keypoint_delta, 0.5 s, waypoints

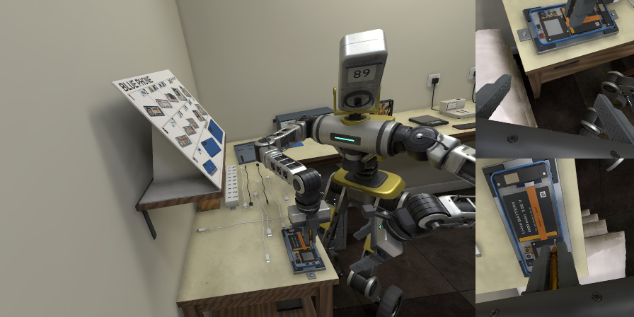R 133 550 545, 0 100 0, 100 0 6, 9. L 245 544 476, -54 79 29, 47 0 88, 110. Base. Camera 612, -7 41 91, 99 17 0

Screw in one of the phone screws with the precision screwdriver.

R500504500509499501491499499 B500500500
